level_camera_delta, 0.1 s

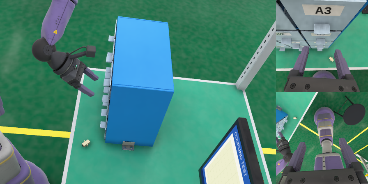R -192 388 230, 0 100 0, -71 0 -70, 68. L -44 680 561, 74 67 -5, -11 5 -99, 52. Camera 939, 11 77 62, 99 -14 0

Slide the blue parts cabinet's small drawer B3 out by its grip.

R500500500500500500500 L496527502495491488500
